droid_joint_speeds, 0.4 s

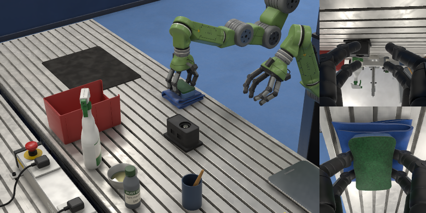R joints -3 31 66 19 114 155 116, 623 -169 45, 0 0 -100, 100 2 0, 46, tips 18 -31 146, 18 31 146, -18 31 146, -18 -30 146. L joints -4 -8 63 100 123 144 33, 552 161 141, 70 -5 -71, 8 100 0, 39, tips 18 28 147, 18 -28 147, -18 -28 147, -18 28 147. Torso joints 602. Camera 1649 1285 1055, -45 -72 -52, -83 55 -3

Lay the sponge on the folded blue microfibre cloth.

[0.00, 0.01, -0.01, 0.00, 0.00, 0.00, 0.00, 0.63, 0.000, -0.015, 0.002, 0.000, 0.020, 0.004, 0.000, 0.022, 0.005, 0.000, -0.018, 0.004, 0.00, 0.00, 0.00, 0.00, 0.00, 0.00, 0.00, 0.69, 0.000, 0.000, 0.000, 0.000, 0.000, 0.000, 0.000, 0.000, 0.000, 0.000, 0.000, 0.000, 0.000]
